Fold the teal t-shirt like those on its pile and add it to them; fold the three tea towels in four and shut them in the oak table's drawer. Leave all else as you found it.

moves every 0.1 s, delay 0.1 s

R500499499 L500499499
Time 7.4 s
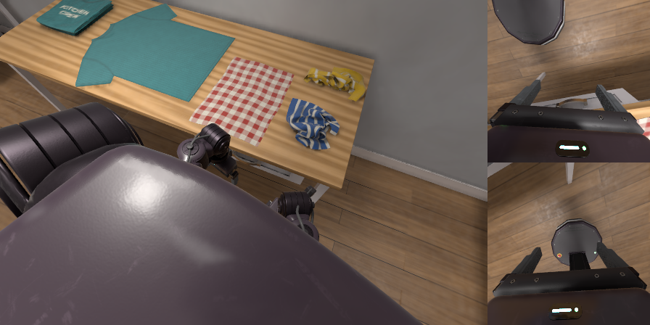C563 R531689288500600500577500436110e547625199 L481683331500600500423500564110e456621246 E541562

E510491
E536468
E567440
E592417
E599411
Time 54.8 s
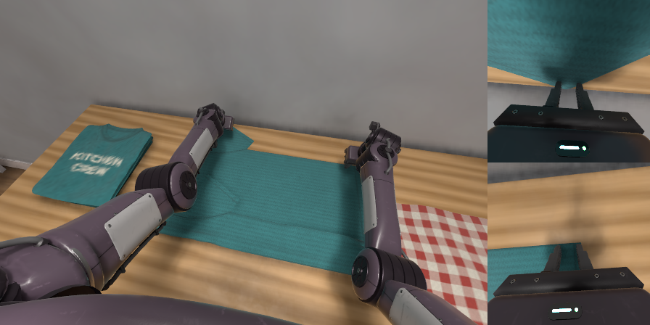C552 R597666372507594534598500481030e563612268 L479665423512578562402500519028e464595303 E512552

hold
L500500498
R500504499
R500504499499500501495 L500500498500500500497
hold
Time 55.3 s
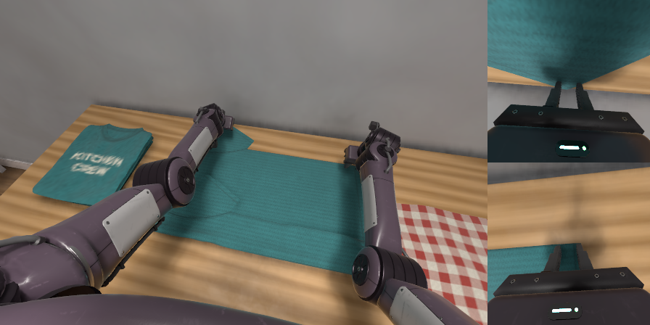C552 R597666373507594534598500481030e564611269 L479665424512578562402500519028e463592305 E512552

R499503499500500500500 L500501498
hold
R499504499
hold
R499504498500500501496 L499501496499500500495
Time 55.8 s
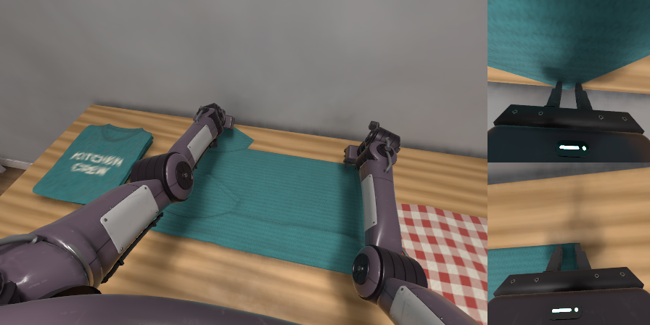C552 R597666373507594534598500481025e563611269 L479665425512577562402500519025e462591306 E512552

R498504499
R497504499499500500495 L499501496500500500496
R496503499
R497504498500500500496 L500502496500500500495
R497504499500500501500
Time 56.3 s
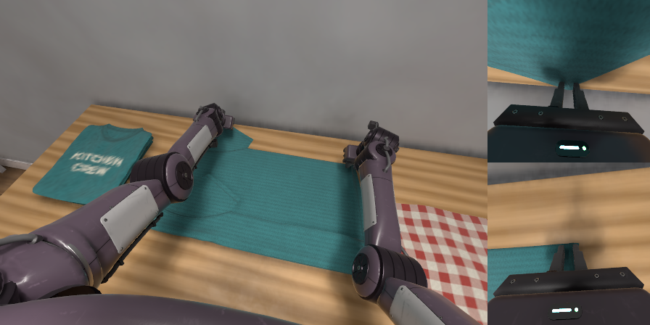C552 R596666374507594534598500481013e563612269 L479665425512577562402500519012e462591306 E512552

R497504499499500501496 L499502496499500501497
R496504499 L499501496
R496504499500500500497 L499501495499500500497
L499502495
R497504498
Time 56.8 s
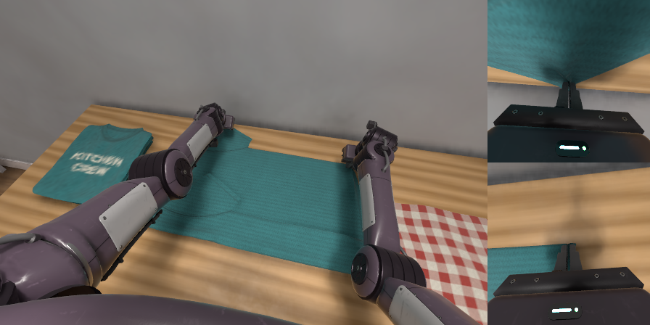C552 R595666374507594534598500481004e563611269 L479665425512578562402500519002e462590307 E512552

R496504499
R496504499
R497505499499500501490
hold
R498504498
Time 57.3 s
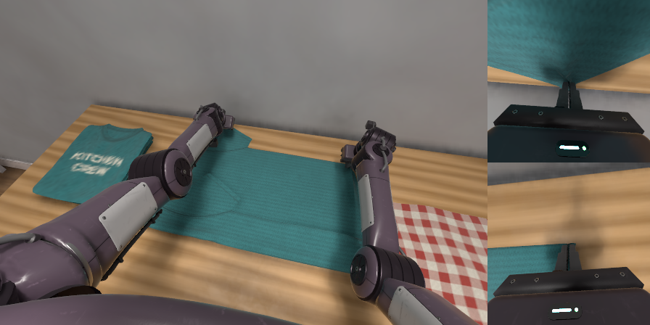C552 R595666374507594534598500481003e562611270 L479665425512578562402500519002e462590307 E512552

hold
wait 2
Re506500499
Re510501497
Re511500498
L499500495
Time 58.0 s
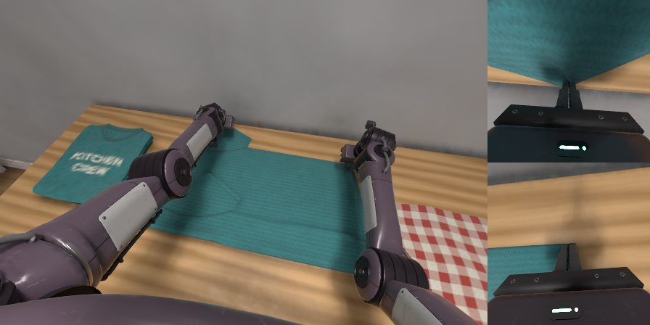C552 R595666374507594534598500481003e566612268 L479665425512578562402500519002e462590307 E512552

R499502497e506500499 L498497494
R498500496500500500500 L498491492500500500500
R498496495501499500500 L498482490501500500500
R498492493502499500500 L498475487502499500500
R499488492502500500500 L497472484502499500500
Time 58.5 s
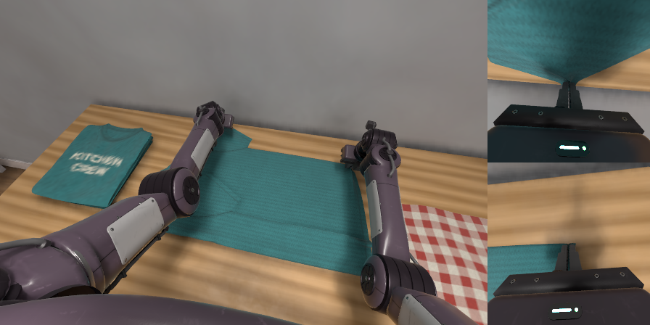C552 R594665372506593535598500482003e566614264 L478660421512577562402500519002e467601296 E512552

R498488492503500499500 L496472482502500500500
R498488492504500499500 L496473481503500500500
R497489491504500499500 L496475481503500499500
R498489491504500499500 L495475480503500499500e499514482
R498490490504500499500 L494475479503500500500e491517482
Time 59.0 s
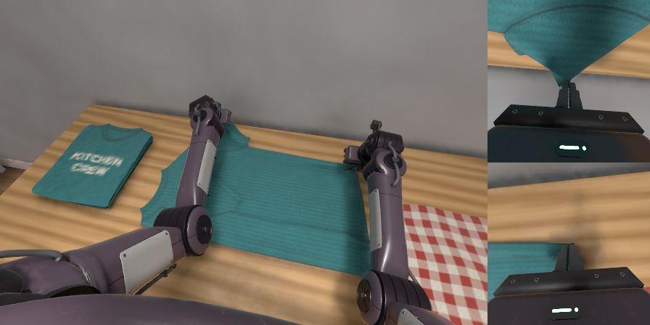C552 R593659368508591541598500481003e564619257 L477645412513574566402500519002e471611284 E512552

R497490490504500499500 L494477477503500500500e486517483
R497490489503500499500 L495478477e486514483
R498490489503500499500 L495479476502500499500e487512484
R498491489503500500500 L494480476503500499500e488512483
R498491489503500500500 L494480475503500499500
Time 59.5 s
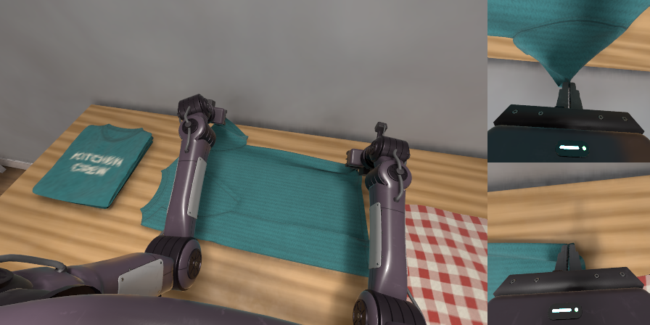C552 R592654363509588547598500481003e562623250 L474633399513571569402500519002e464620272 E512552

R498491488503500499500 L494480474504500499500
R498492487503500499500 L495481473504500500500e489510480
R497492487503500499500 L495482472503500500500e487509480
R497492487503500499500 L493484471503500499500e494507479
R497494487503500500500 L493487471503500499500
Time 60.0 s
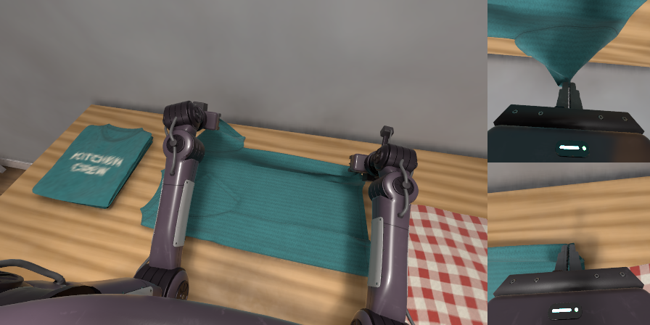C552 R591649356510585552598500481003e559626243 L472623384514566574402500518002e460625260 E512552

R498497487503500500500 L494492471503500499500
R498498488503500499500 L494498471502500500500
R498500487503500499500 L494504471
R497502487503500500500 L494508472
R497503489502500500500 L495511475499500500500e496501474
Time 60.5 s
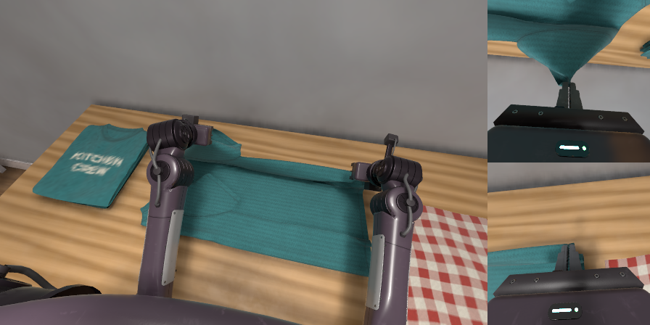C552 R590648351511582556598500481003e556627237 L469621370514563576402500518002e459628247 E512552

R498503491502500499500 L496511480e493501480
R499503494 L497508487499500500500e497500486
R499502496 L498504492
L499502496
hold
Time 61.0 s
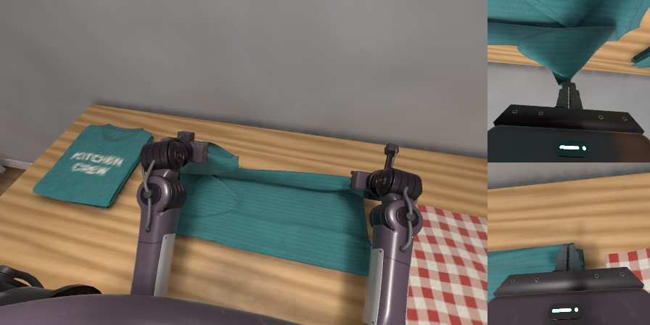C552 R590650347511580559598500481003e553628232 L467626361514564576402500518002e458628237 E512552

hold
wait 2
L500499500
L500500500
hold
hold
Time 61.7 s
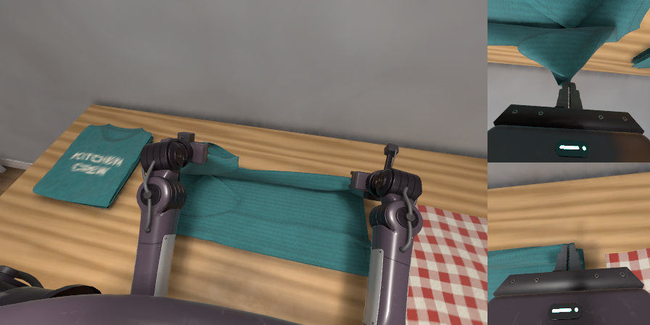C552 R589650347511580559598500481003e553628231 L467626361514564576402500518002e458628236 E512552

hold
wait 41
R500499498 L499501496
R500500496501500500500 L498504492499500500500e495500495
R499501493 L497507486e491500489
R498502491502500500500 L495511481498500501500e493499482
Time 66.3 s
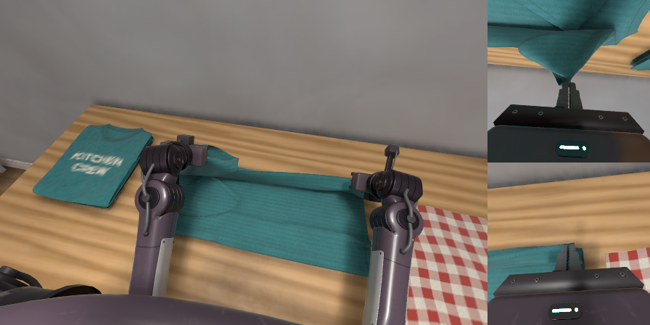C552 R589650345511580559598500481003e552628230 L466628358514565575402500518002e456627233 E512552

R498503489 L495515477498501501500e492497478
R499504488502500499500 L495517475497501500500e492495474
R499505488502500499500 L495520474497500500500e497493474
R498507489502500500500 L495520476497500501500e493493476
R498508490502500500500 L495522476496500501500e486493479
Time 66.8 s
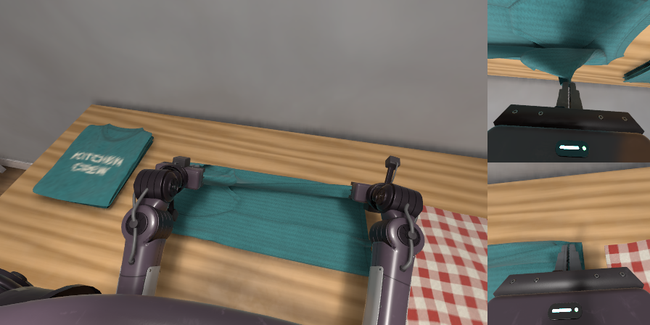C552 R589653340512578562598500481003e549628225 L464637346514569571402500519002e454625221 E512552

R498507490502500499500 L495522477496500501500e489492480
R498508490502500499500 L495524478496500501500e495492481
R498509491503500500500 L496524480496500500500e498492483
R499510491e497499489 L496526482496500500500e498493486
R498510492502500500500e504500488 L497527483496500501500e498493488
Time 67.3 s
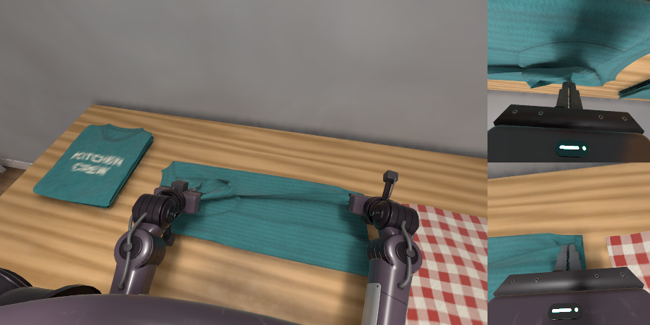C552 R588659335512575565598500481003e545627217 L462652334513575565402500519002e449620208 E512552

R499509494e505500489 L498525485497500501500e498495490
R499508495501500499500e505500491 L498521488497500501500
R499506497e503500494 L498515492
R499504497501500500500e501499497 L498509496499500500500
hold
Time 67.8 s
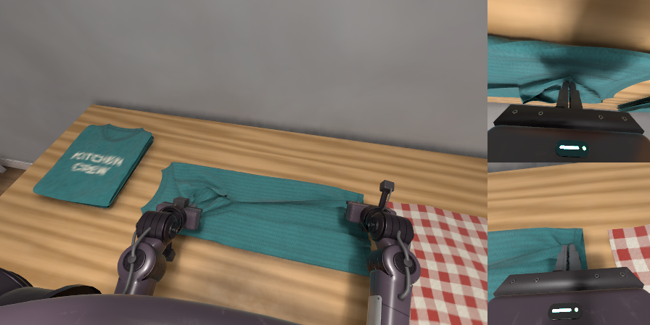C552 R587662333513573567598500482003e546627213 L461662329512577562402500519002e448618204 E512552

L500501499
hold
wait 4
R500500499500500500510 L499499499500500500505
R500500499500500500505
R500499498499500500519 L500499498500500500519
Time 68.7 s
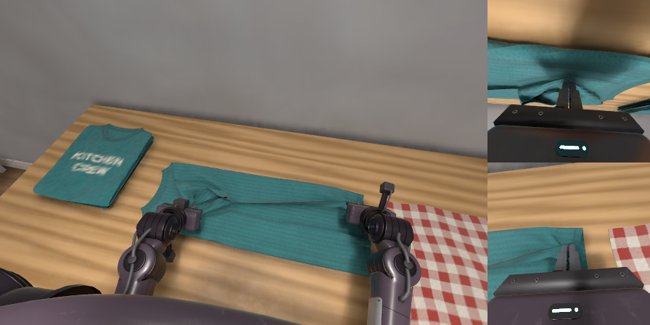C552 R587663333512573567598500481003e546627212 L461663329512578562402500519002e448618204 E512552

R500498497 L500499497499500500500
R500497498499500500500 L499499497e489500501
L499499498e471501503
Le459500507
Le456498510
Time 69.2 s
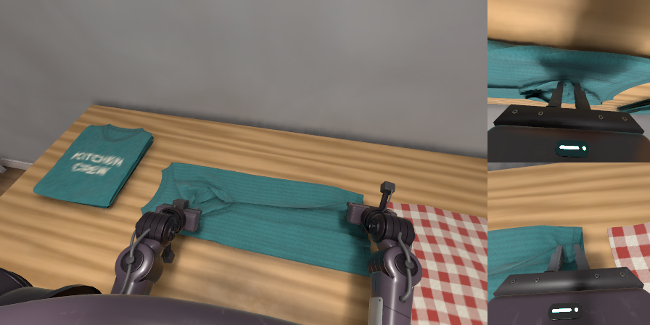C552 R587662332512574566598500481022e546627212 L460662328512578561402500519021e437617205 E512552

Le457496512
R500500499 Le458495515
L501499499e459493517
Le461491519
Le462489521
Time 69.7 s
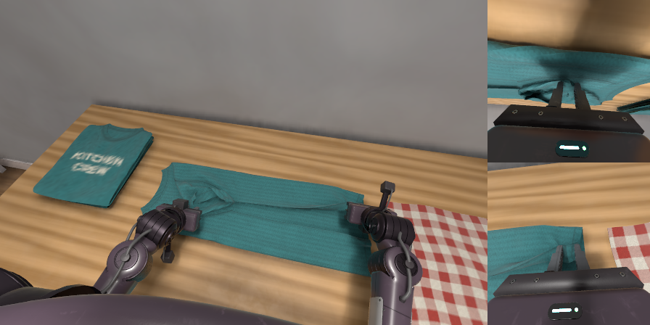C552 R587662332512574566598500481022e547627212 L461662328512578561402500519021e414614213 E512552

Le464487523
Le466485525
Le469484527
Le472483528
Le474482529
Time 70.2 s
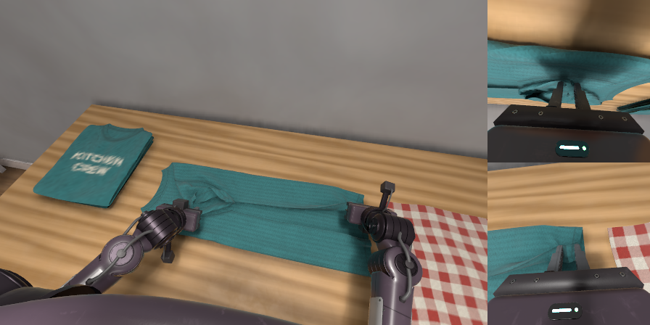C552 R588662332512574566598500481022e547627212 L461662328512578561402500519021e395605227 E512552

Le477481529
Le480481529
Le483480529
Le486481529
Le489481527
